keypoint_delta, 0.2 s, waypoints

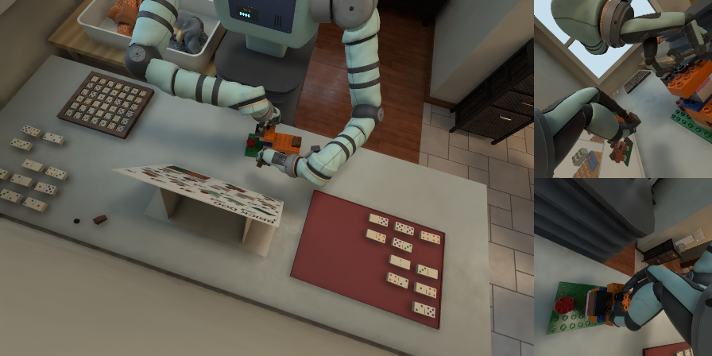R 51 737 488, -4 98 -18, 74 15 66, 10, tips 15 24 90, 14 56 93, 6 37 62. L 31 728 363, -37 90 22, 86 42 -28, 4, tips 13 -28 104, 13 -50 105, 6 -38 53. Base. Camera 1597, 6 92 39, 100 -6 0

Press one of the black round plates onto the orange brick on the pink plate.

R498493493502504512509502518t500500500i499501501m500500500 L500500500496498501504502499t501485495i503516494
